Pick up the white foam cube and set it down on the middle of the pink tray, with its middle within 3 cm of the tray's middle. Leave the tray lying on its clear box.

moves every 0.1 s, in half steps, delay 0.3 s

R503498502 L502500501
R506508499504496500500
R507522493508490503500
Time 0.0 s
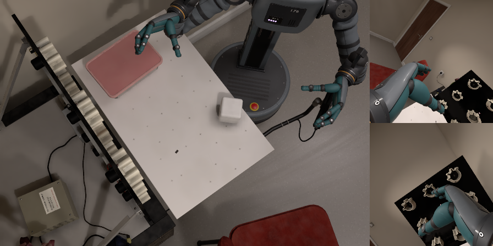C572 R491790399501511401406466495096t515488623i521606624m504606625r487607622l472604602e502859458 L607807364404510473474507596096t515512623i521394624m504394625r487393622l472396602e670866416

R511538486514482504500 L502498504
R516550482519478503500
R519556481521476504500
R522556481521474504500
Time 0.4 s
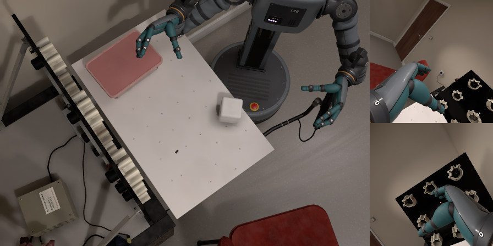C572 R493795397509517402407465486096t515488623i521606624m504606625r487607622l472604602e503862460 L607807364404510473474507596096t515512623i521394624m504394625r487393622l472396602e670866416

R522556481521472504500
R522556483523472505500
R524556484523474505500
R526556485521474504500
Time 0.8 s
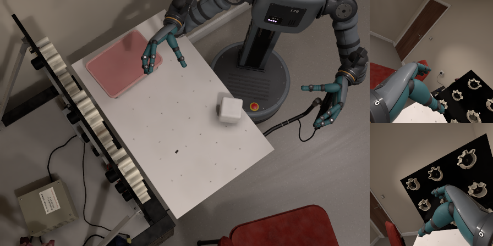C572 R498809393527533410413467462096t515488623i521606624m504606625r487607622l472604602e506866464 L607807364404510473474507596096t515512623i521394624m504394625r487393622l472396602e670866416

R529556488521472504500
R531556489521472504500
R532556490521472504500
R534556491519472503500
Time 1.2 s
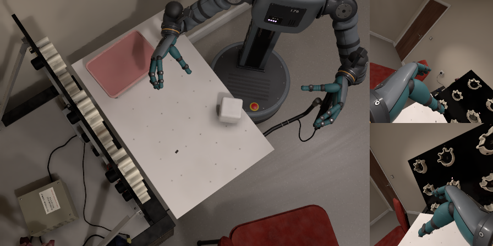C572 R504822390543549424425473440096t515488623i521606624m504606625r487607622l472604602e507867467 L607807364404510473474507596096t515512623i521394624m504394625r487393622l472396602e670866416

R536556492518472504500
R536556495518472504500
R540556497519470503500
R544556497518470502500
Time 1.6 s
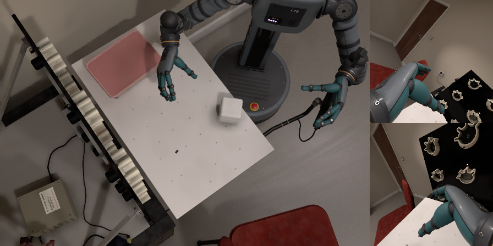C572 R511835388556560443441481421096t515488623i521606624m504606625r487607622l472604602e507868470 L607807364404510473474507596096t515512623i521394624m504394625r487393622l472396602e670866416

R548556499515470502500
R551558501515468502500
R554558501513468501500
R556558502510470499500
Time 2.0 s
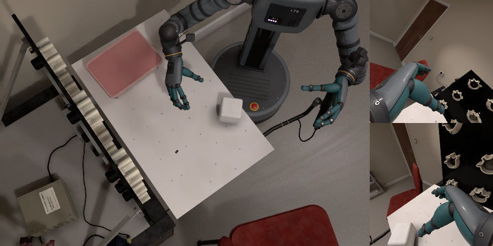C572 R521849388565568467461492408096t515488623i521606624m504606625r487607622l472604602e507868470 L607807364404510473474507596096t515512623i521394624m504394625r487393622l472396602e670866416

R551550501505474496500
R542540498500480496500
R527524498499488497500
R512508500
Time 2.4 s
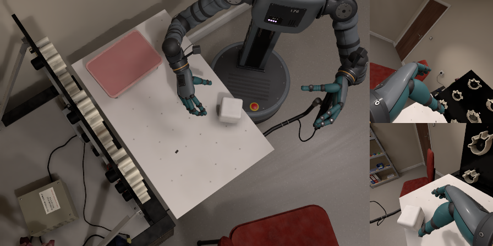C572 R533861389571569488484500401096t515488623i521606624m504606625r487607622l472604602e510871470 L607807364404510473474507596096t515512623i521394624m504394625r487393622l472396602e670866416

hold
hold
hold
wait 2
R502498504
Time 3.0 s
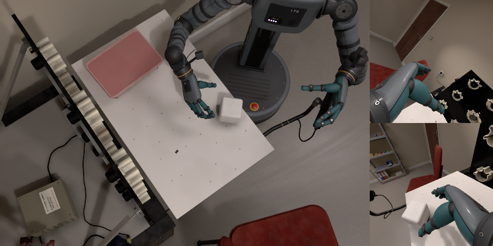C572 R536865388573568492489500401096t515488623i521606624m504606625r487607622l472604602e512872469 L607807364404510473474507596096t515512623i521394624m504394625r487393622l472396602e670866416

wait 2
R504502500
R518514497500502500500
R535528496500504500500
R545538495500504500500
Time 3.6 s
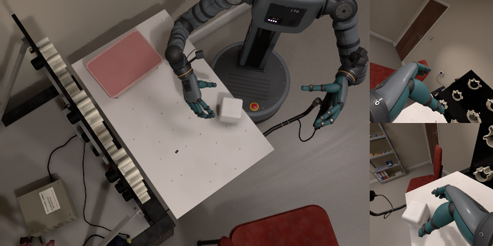C572 R537865388573568492489500401096t515488623i521606624m504606625r487607622l472604602e512872470 L607807364404510473474507596096t515512623i521394624m504394625r487393622l472396602e670866416

R547542496500504500500
R543542496
R535536496
R527528498
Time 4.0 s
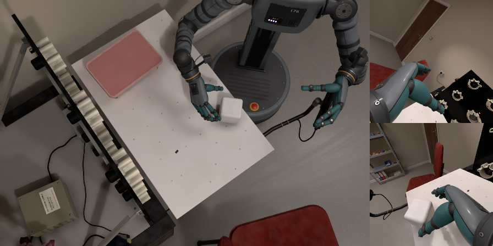C572 R546873387573568490486500401096t515488623i521606624m504606625r487607622l472604602e518877472 L607807364404510473474507596096t515512623i521394624m504394625r487393622l472396602e670866416

R519522500
R509512501
hold
hold
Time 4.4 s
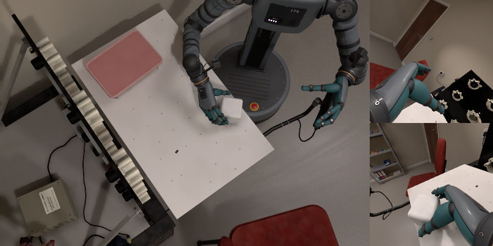C572 R552879386573568489486500401096t515488623i521606624m504606625r487607622l472604602e522880474 L607807364404510473474507596096t515512623i521394624m504394625r487393622l472396602e670866416

hold
Rt500505501i500495501m500494500r500495500l500496502
Rt500511501i500489501m500489500r500489500l500492504
Rt500511501i500488501m500488500r500488500l500492504
R502498501t500512500i500488500m500488500r500488500
Rt500504500i500499500m500499500r500494500l501495502
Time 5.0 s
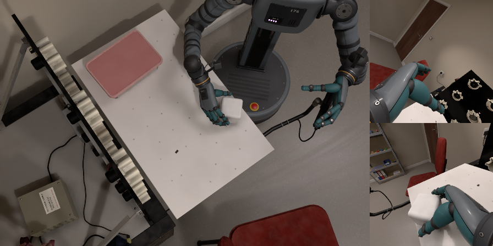C572 R552880386573568489486500401096t515491624i521602625m504603625r488604622l472602604e522880474 L607807364404510473474507596096t515512623i521394624m504394625r487393622l472396602e670866416

Rt500510501i500496500m500498500r500495500l501494502
Rt500518501i500493501m500497500r500498500
Rt500521500i500490501m500495500r500497500l500498501
Ri500490501
